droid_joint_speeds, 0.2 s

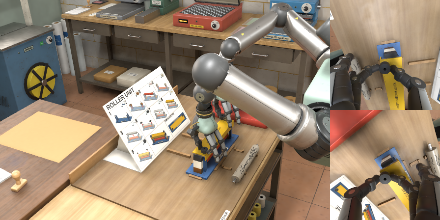R joints 120 27 -116 108 -70 22 16, 506 -126 984, 0 0 -100, -89 46 0, 21, tips 0 -20 144, 23 78 145, 0 18 146, -23 78 145. L joints 131 25 -127 117 -57 24 -16, 468 127 984, 0 0 -100, 97 -23 0, 21, tips 0 20 144, 23 -78 145, 0 -19 146, -23 -77 145. Torso joints 700. Base. Camera -54 1201 1825, 47 -73 -49, -86 -51 -5

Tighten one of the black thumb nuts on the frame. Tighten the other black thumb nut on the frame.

[-0.04, -0.02, 0.03, -0.03, -0.04, -0.01, 1.87, 0.95, 0.000, 0.000, 0.000, 0.000, 0.000, 0.000, 0.000, 0.000, 0.000, 0.000, 0.000, 0.000, -0.05, 0.04, 0.04, -0.02, -0.04, 0.00, -1.93, 0.95, 0.000, 0.000, 0.000, 0.000, 0.000, 0.000, 0.000, 0.000, 0.000, 0.000, 0.000, 0.000, 0.004, 0.000, 0.000, 0.00]
